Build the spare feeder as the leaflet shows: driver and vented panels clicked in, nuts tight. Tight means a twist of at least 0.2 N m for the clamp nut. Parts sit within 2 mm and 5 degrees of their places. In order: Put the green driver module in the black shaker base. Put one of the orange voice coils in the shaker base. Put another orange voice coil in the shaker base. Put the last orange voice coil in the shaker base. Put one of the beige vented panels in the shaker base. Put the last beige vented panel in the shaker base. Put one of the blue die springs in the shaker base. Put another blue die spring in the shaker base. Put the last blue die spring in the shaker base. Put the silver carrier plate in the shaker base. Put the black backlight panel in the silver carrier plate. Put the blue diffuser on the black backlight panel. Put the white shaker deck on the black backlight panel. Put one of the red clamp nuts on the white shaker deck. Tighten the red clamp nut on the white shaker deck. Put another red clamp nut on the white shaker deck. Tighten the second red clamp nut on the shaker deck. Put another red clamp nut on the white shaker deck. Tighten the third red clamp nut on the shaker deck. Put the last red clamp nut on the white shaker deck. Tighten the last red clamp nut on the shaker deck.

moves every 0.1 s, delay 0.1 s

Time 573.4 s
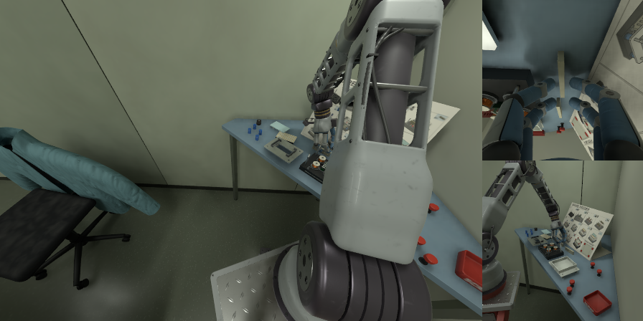C547 R593623388533589469567500574021t518482646i518519646m482518647r482482646e557502340

hold
R500500500
hold
Rt500501500i500499500m500498500r500501500
Rt500504500i500495500m500495500r500504500
hold
Rt500504500i500495500m500495500r500505500
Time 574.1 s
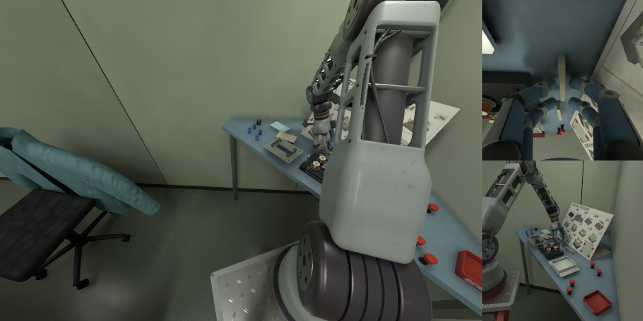C547 R593624388533589469567500574017t518484646i518517646m482516647r482483646e557503340

Rt500504500i500495500m500495500r500505500
Rt500504500i500495500m500495500r500505500
Rt500504500i500495500m500495500r500505500
Rt500504500i500495500m500495500r500505500
Rt500499500i500500499m500495500r500505500
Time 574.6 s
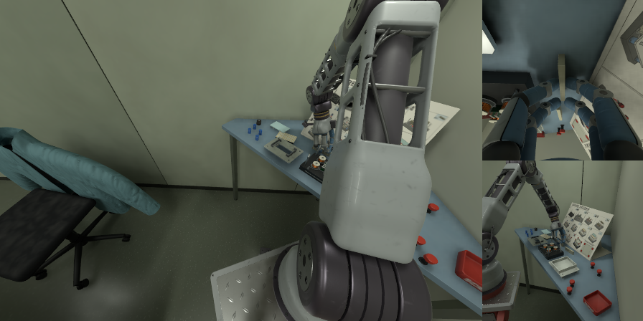C547 R593624388533589469567500574006t518489646i518511647m482509647r482490647e557503340

Ri500500499m500495500r500505500
Rt500506498i500491496m500493497r500506497
Rt500515493i500478490m500481489r500518489
Rt500523488i500468482m500471480r500529481
R500499500t500523487i500467480m500470479r500530480
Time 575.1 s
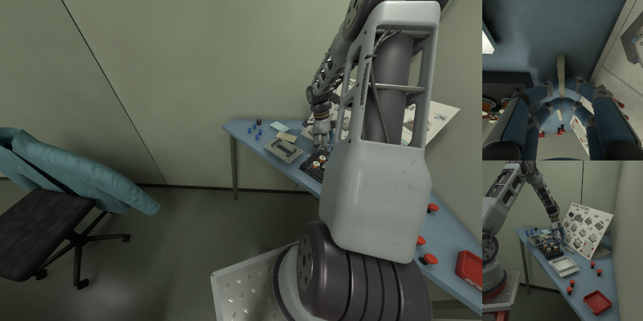C547 R593624388533589469567500574003t518490646i518509646m482505646r482494646e557503340

R500495500
R499490500
R500483499
R500480499
R500486499
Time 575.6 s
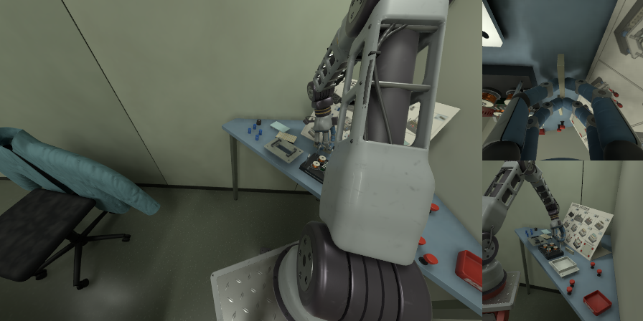C547 R593619388533589469567500574002t518491646i518508646m482505646r482494646e557501338

R500495500
hold
hold
R500489499
R499479498500501500500
R499476493500502500500
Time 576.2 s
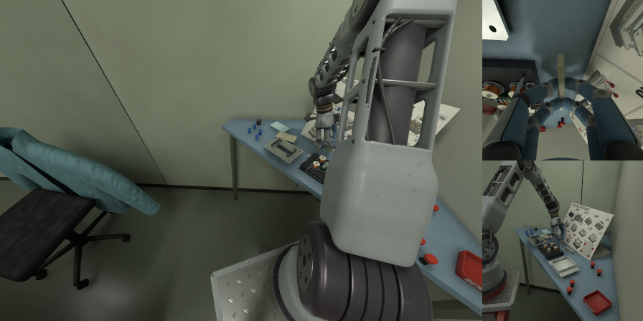C547 R593615387533589469567500574002t518491646i518508646m482505646r482494646e556499336

R500480489499502500500
R500486482499502500500
R500492478499502500500
R500499472499503500500
R499504469499503500500
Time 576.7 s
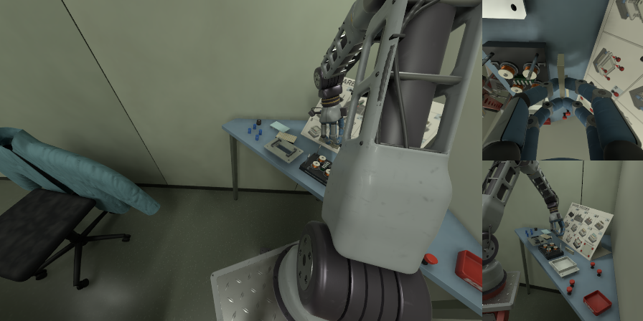C547 R593606380532589468570501572002t518491646i518508646m482505646r482494646e556492329

R499509471499503500500
R500513476499502501500
R501517483499502501500i500469481
R501517489
R500512495
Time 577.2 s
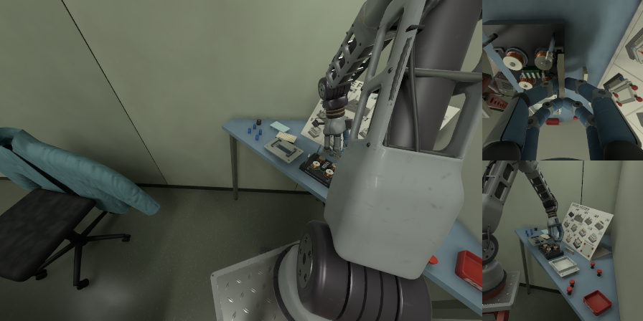C547 R593611367530589465573502568002t518491646i518508646m482505646r482494646e557489325

hold
hold
hold
R500501501
R500503500500500499500
R500505500
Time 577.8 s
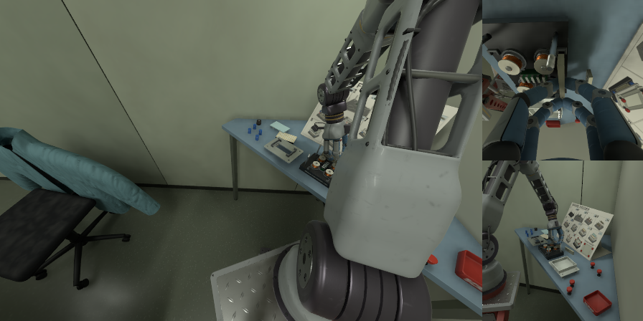C547 R593615365530588464573503568002t518491646i518508646m482505646r482494646e558490326

R500506500
R500506500
R500506500
R500506500t501522488m500469478r500531479
R500507501
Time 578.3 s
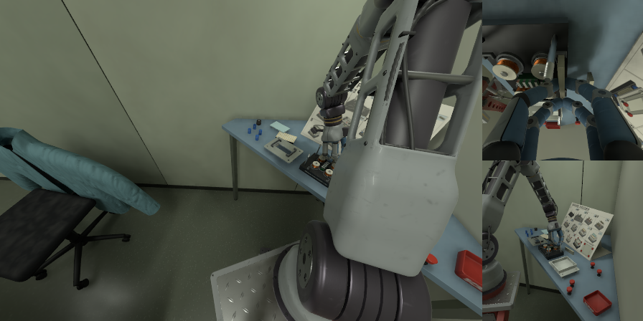C547 R594618365531588465573502568001t518491646i518508645m482505646r482494646e558491327

R500506501i500469482m500470479r500530480
R500505501
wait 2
R500502501t500516492i500476488m500477486r500523486
R500499500t500512495i500482492m500483490r500518490
R499497500t500510497i500486495m500487493r500514493
R499496500t500508497i500488496m500490495r500511495
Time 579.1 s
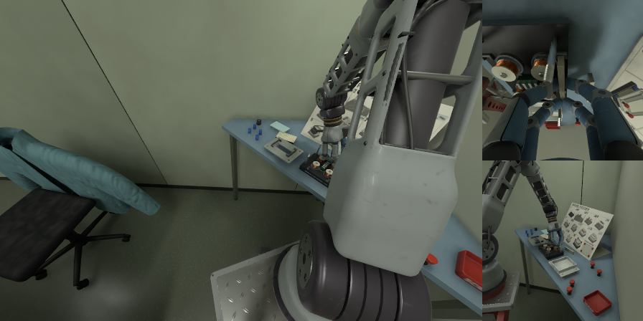C547 R594618365531588464573502568003t518490646i518509646m482505646r482494646e558491328

Rt500507497i500490496m500492496r500508496
Rt500505497i500491496m500493496r500506497
R500498500t500505498i500492497m500495498r500505498
Rt500504498i500493497r500504498
R500497500t500503499i500495498m500497499r500503499
R500488499t500501499i500498499m500499499r500501499
R501480499500502500500t500500499i500500499m500500499r500500499
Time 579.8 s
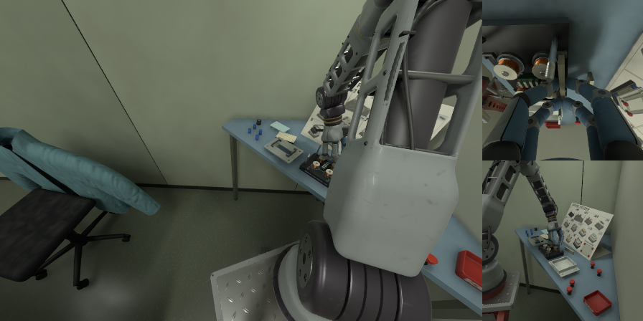C547 R593617365531588464573502568005t518490647i518510647m482506646r482493646e558491327

R505482500500514500500t500499500i500501500r500499500
R508490502500527500500t500496500i500504500m500504500r500496500
R510495503500534500500t500495501i500506500m500507501r500494501
R509497504500536500500t500497500i500504500m500507501r500494501
R510499503500536500500
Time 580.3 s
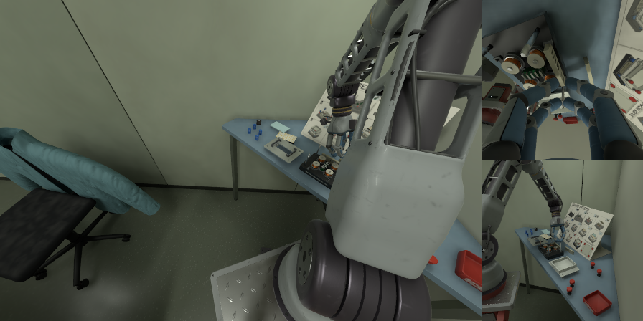C547 R596610366518588457591502541010t518487646i518513647m482510646r482490646e562491326

R511500502501536500500
R511500501501536500500m500501500
R510501501500536500500
R509501501500536500500
R509500501500536500500
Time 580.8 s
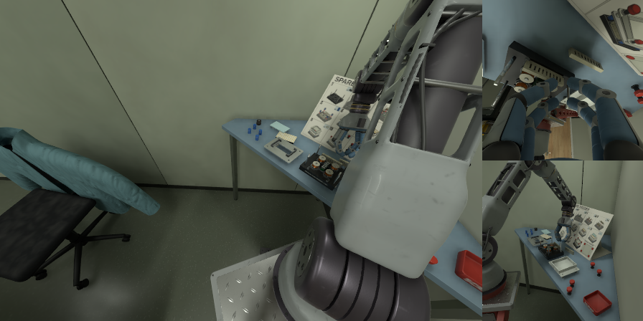C547 R600609367488589455597501476013t518486646i518515647m482514647r482486647e573497328

R509499501500536500500
R508500501500535500500
R508501500500535500500
R508501500500536500500
R508502500500536499500
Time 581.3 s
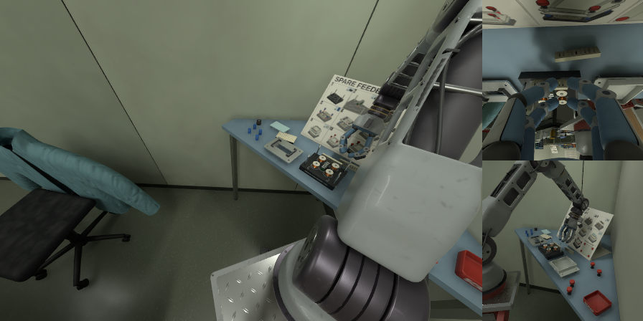C547 R604610368463589471563501422013t518486646i518515647m482514647r482486647e583498323

R507503500500536499500
R507504500500536500500
R507504499500536500500
R506505499500536500500
R505506499500536500500
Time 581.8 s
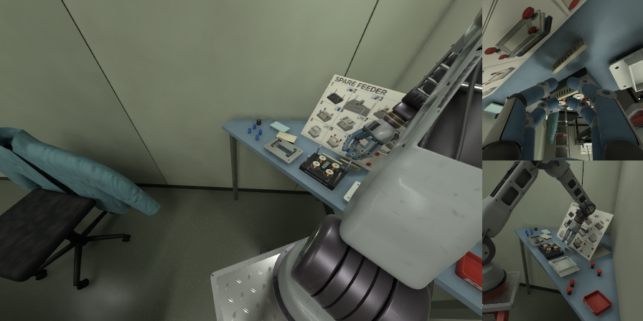C547 R607611369454589499501500400013t518486646i518515647m482514647r482486647e588495315

R504507499500535500500
R503508499500534499500
R502511500500528499500
R501512500500521500500
R500508500500511500500
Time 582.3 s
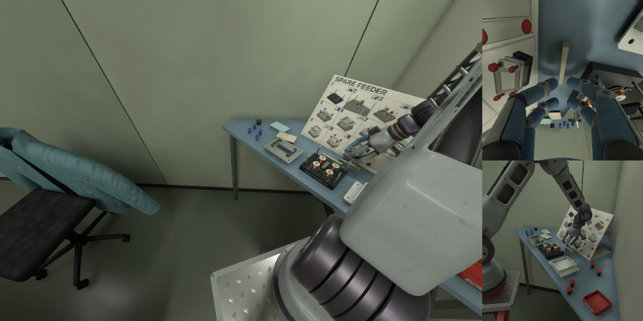C547 R610615369462589526444500417013t518486646i518515647m482514647r482486647e588490308

hold
hold
Rt500498500i500502500m500502500r500498500
Rt500495500i500504500m500505500r500495500
Rt500496500
Rm500503500
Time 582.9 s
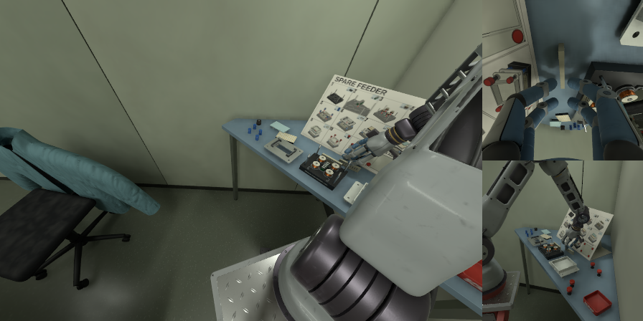C547 R610617369465589529436500423017t518483646i518516647m482516647r482484647e587490308

R500502500
R500509500
R501515499
R501515499
R501512499
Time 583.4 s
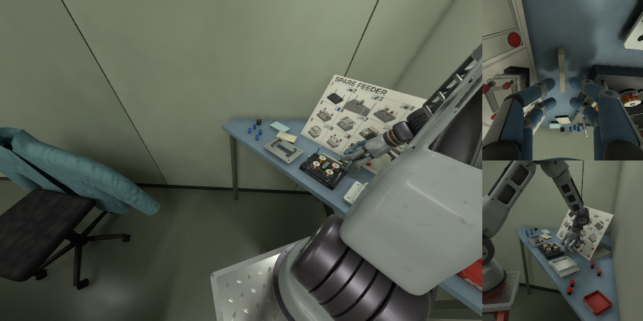C547 R610621369465589529436500423022t518481646i518519647m482519647r482481647e589492309

hold
R500502500
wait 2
Rt500503500i500496500m500496500r500504500
Rt500505500i500494500m500495500r500505500
Rm500495500r500505500
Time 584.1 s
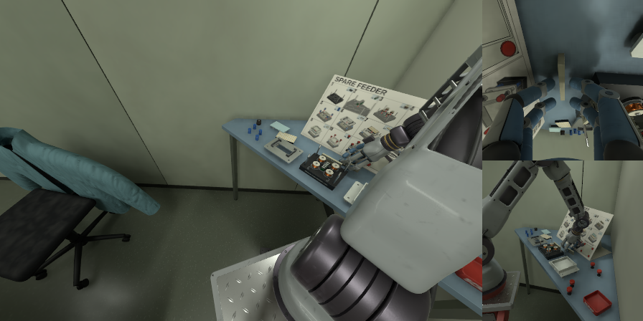C547 R610624369465589529436500423020t518482646i518518647m482518647r482481647e591493311

Rt500504500i500494500m500495500r500505500
Rt500504500i500494500m500495500r500505500
Rt500504500i500494500m500495500r500505500
Rt500504501i500494500m500495500r500506500
Rt500499500i500499499m500494500r500506500
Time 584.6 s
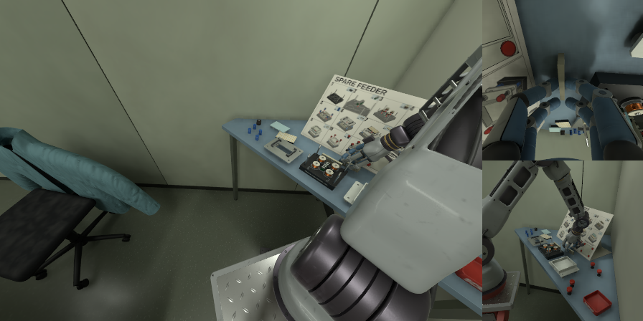C547 R610624369465589529436500423006t518488647i518510648m482511647r482489647e590493311

Rt500502499i500496498m500497499r500503499
Rt500511495i500484492m500488494r500512494
Rt500520490i500473485m500477486r500523486
Rt500525486i500465478m500470479r500530479
Rm500470480r500530480
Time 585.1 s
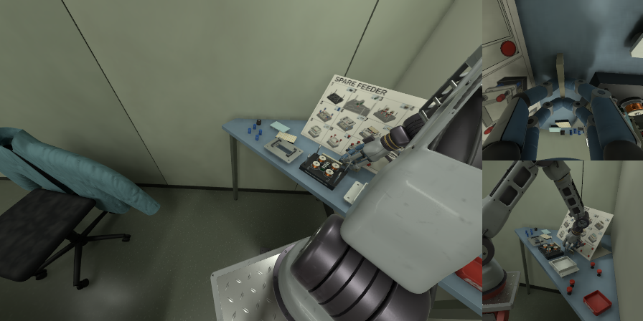C547 R610624369465589529436500423003t518490646i518509647m482506646r482494646e590493311

R500497499t500523487
R500492499
R500486499
R500481500
R500483500
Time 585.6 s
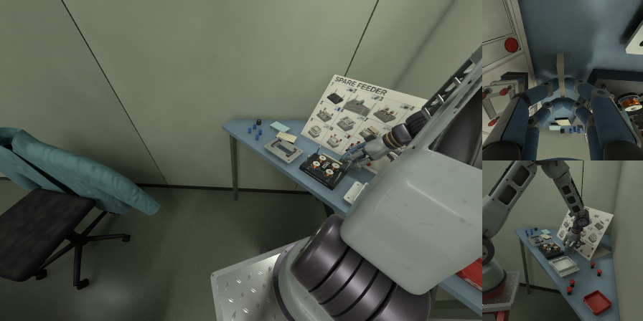C547 R610621369465589529436500423002t518491646i518508647m482506646r482494646e589491309

R500491500
hold
hold
R497487499500501500500
R492474498
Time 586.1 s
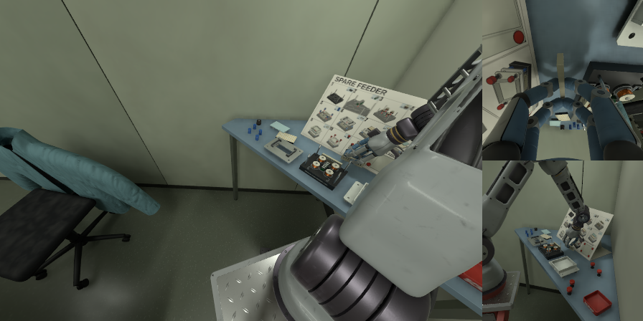C547 R610617369465589529436500423002t518491646i518508647m482506646r482494646e587489307

R484467495500502500500
R476469492500502500500
R466471488500503500500
R459476486500503500500i500467480
R457480484499503500500
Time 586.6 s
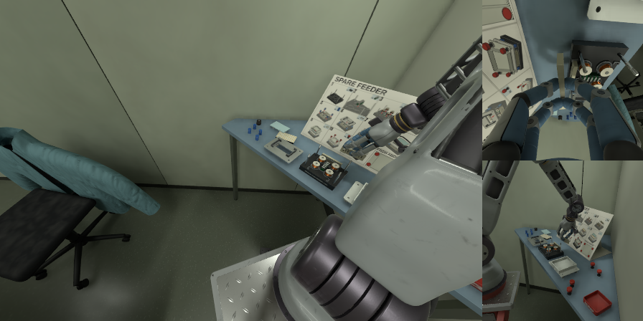C547 R600602365467589531433500426002t518491646i518508647m482506646r482494646e574479298

R459485483499503500500
R464493484500503501500
R469502486500502501500
R475511489500502501500
R478518492500502500500
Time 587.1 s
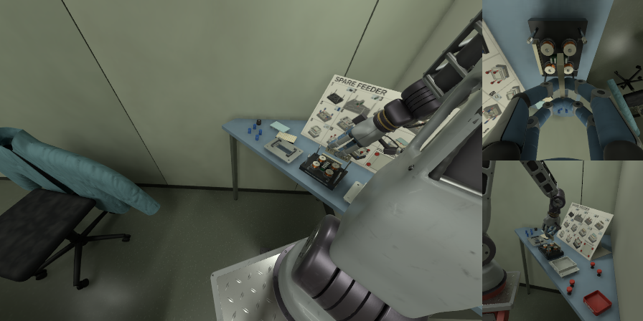C547 R580596357468589532429500430002t518491646i518508647m482506646r482494646e559471286

R482527495500502500500t500522488m500469479r500531479
R486533496500502500500
R492535498
R496530499499501500500
R499518499
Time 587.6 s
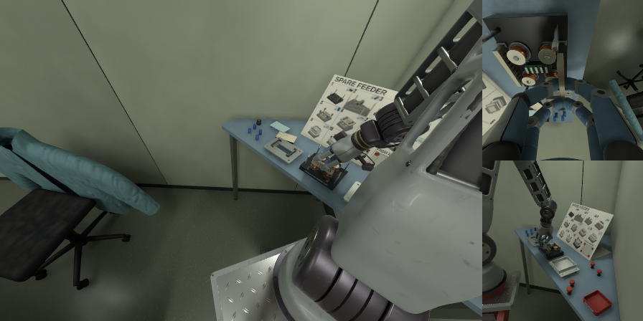C547 R572610354469589533426500432002t518491646i518508647m482506646r482494646e562474293

R500506499
R500500500
hold
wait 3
R500499501
hold
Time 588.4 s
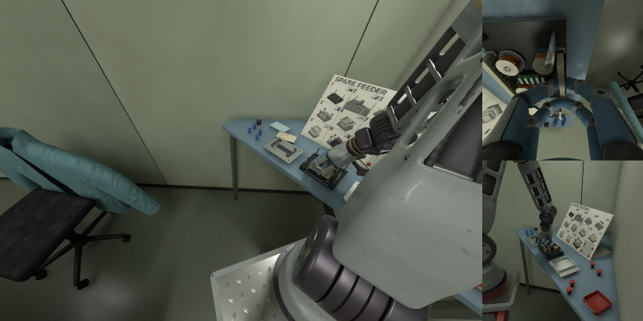C547 R571615354470589533426499433002t518491646i518508647m482506646r482494646e565475297

hold
hold
R501501499501501500500
R502502499
R502504499
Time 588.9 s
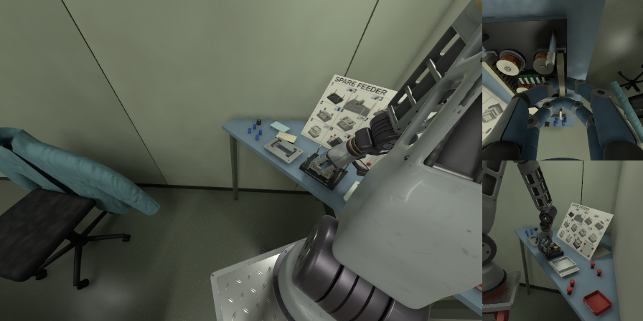C547 R571615354470589534426500433002t518491646i518508647m482506646r482494646e565475297

R501506500i500468481m500469478r500531478
R500506500
R500505500
R501507500
R501507500
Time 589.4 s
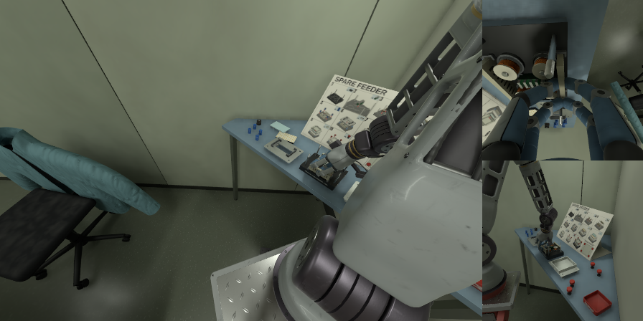C547 R572617354470589534426500433002t518491646i518508647m482506646r482494646e566476298

R501506499
Ri500466478m500470480r500530480
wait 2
R501503499t500517491i500473485m500477486r500523486
R501500499t500513494i500478490m500483491r500517491
R501498499t501511495i500482492m500487493r500513493
R502497499t501509497i500485494m500490495r500510495
